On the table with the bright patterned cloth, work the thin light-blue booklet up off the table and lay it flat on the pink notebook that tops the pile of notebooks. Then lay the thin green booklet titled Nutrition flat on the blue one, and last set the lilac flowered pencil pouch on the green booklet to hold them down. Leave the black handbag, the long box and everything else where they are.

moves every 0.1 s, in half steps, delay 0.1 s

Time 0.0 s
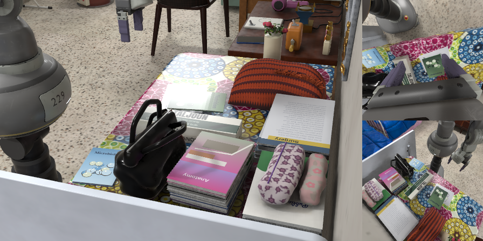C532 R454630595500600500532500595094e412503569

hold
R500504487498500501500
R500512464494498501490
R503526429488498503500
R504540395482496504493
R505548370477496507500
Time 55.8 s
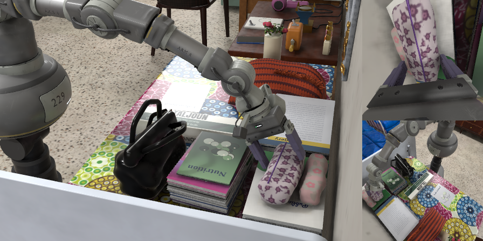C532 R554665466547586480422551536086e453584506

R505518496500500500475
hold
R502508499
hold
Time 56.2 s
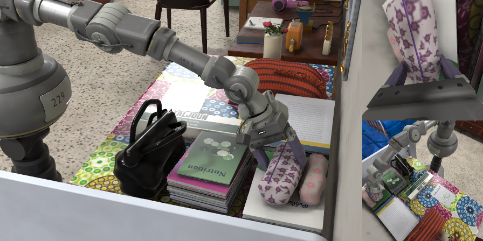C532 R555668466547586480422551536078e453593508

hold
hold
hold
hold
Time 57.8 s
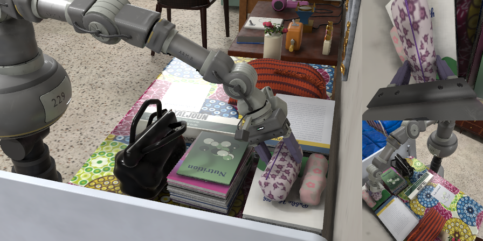C532 R554664466547586480422551536062e453583506

R397432535511510522500
R383448539511510523500
R377472540511510523500
R380490541511510522500
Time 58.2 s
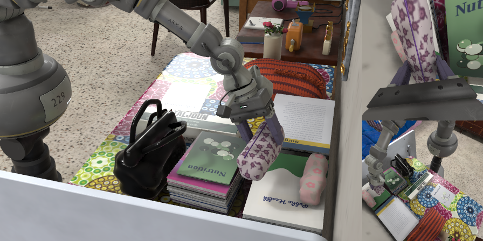C532 R541653471538591482419542541063e448559504

R388502539510508520500
R401508535508508516500
R424508526506506513500
R444506518504504509500
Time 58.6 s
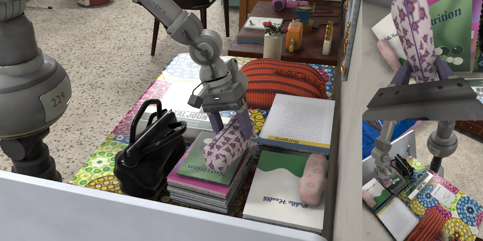C532 R523653477528595485418532547063e443546505

hold
hold
R495498503
R498498501501500502500
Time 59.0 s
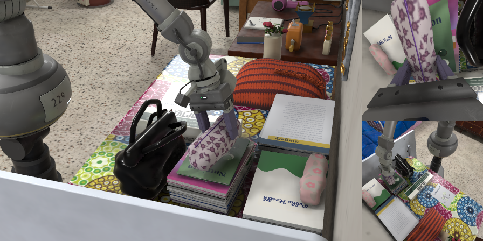C532 R517654479524596486417528549063e441542505

R498498501
hold
hold
R498502501
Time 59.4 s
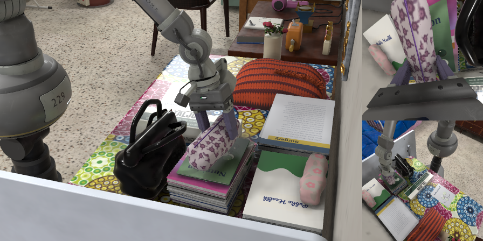C532 R517654479524596487417527549063e441542505

R498508501
R496516502
R496522502
R496522502
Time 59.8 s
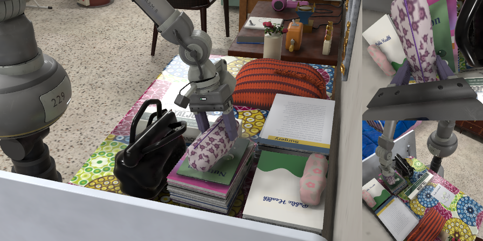C532 R516655479524596487417527549063e441543505

R496522502500500500512
hold
R498508501
hold
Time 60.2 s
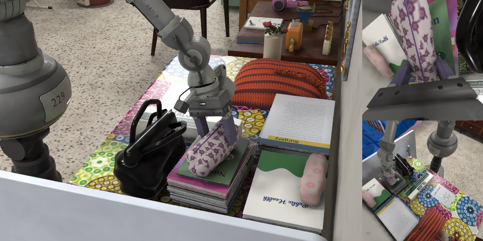C532 R516658479524596487417527549063e442544505

hold
hold
R498498501500500500509
hold
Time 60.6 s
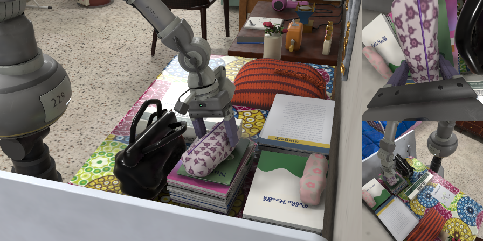C532 R516659479523596487417527549075e442545505

hold
hold
R500500500
hold
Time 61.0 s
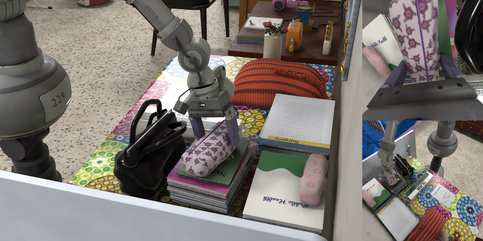C532 R516659480523596487417527549084e442545505

hold
R500488500
R500472500
R504448503
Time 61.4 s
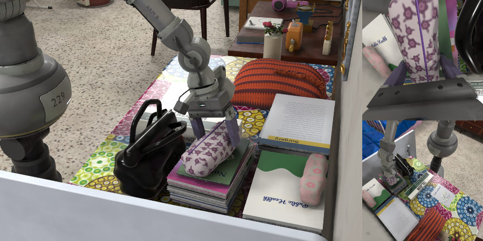C532 R516659479523596487417527549084e442545505

R504430509
R511416523
R516408541500500500510
R522402563
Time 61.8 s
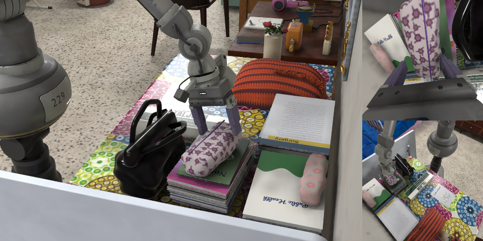C532 R516650480524596487417527549084e440539506

R523402578
R523408578
R520420573
R516440555
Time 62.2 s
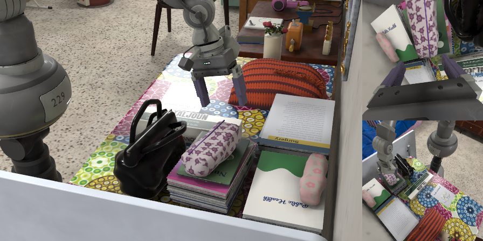C532 R520635491524596487417527549094e438530514

R511458537
R506476522
R503488510
hold
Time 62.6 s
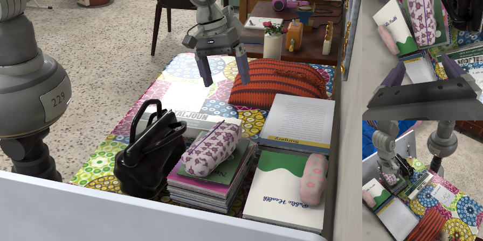C532 R522627498524596487417527549094e437526518

hold
hold
hold
hold
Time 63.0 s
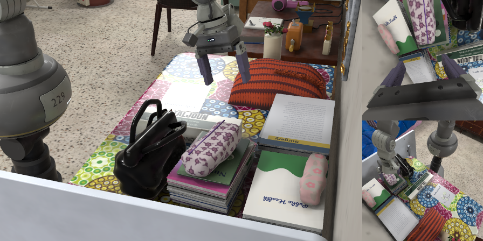C532 R522626498524596487417527549094e437526518

hold
hold
hold
hold
